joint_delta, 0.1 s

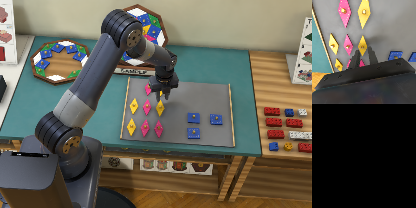R joints 41 53 84 0 43 -60, 425 -312 77, 0 1 -100, 33 -94 -1, 26. Torso joints 530. Base. Camera -560 -291 1296, 61 0 -79, 5 -100 4

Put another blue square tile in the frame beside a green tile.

R558522450493528422500 B500500500
